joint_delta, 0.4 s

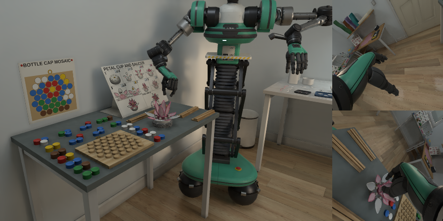R joints 23 42 -18 86 72 -76 -73, 494 -289 148, 16 -12 -98, 22 97 -8, 11, tips 15 29 124, 15 65 125, 6 44 74, -10 40 66, -21 39 59. L joints 12 93 -28 136 36 -52 69, 415 292 277, 14 1 -99, -99 -4 -14, 96, tips 15 12 123, 21 -106 124, 4 -106 125, -13 -107 122, -28 -104 102. Torso joints 359. Base. Camera 1694 -22 476, -92 -21 -32, -23 97 1

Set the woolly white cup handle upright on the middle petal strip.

R423511559573424560812501t500500500i500500500m500500499r500500500l501500499 B500500500
